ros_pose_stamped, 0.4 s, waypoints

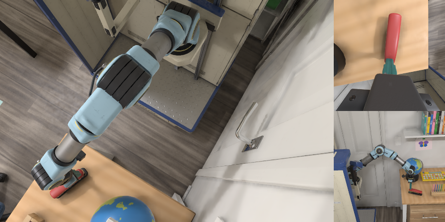R 99 -750 804, 0 0 -100, -95 32 0, 0. Camera 382 -576 1818, -12 19 -97, 86 51 0
pose: {position: {x: 0.0995, y: -0.7501, z: 0.8036}, orientation: {x: 0.583, y: -0.812, z: 0.003, w: 0.000}}
gripper: {position: 0.0000}

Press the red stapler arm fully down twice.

pose: {position: {x: 0.0981, y: -0.7502, z: 0.8189}, orientation: {x: 0.583, y: -0.813, z: 0.001, w: 0.000}}
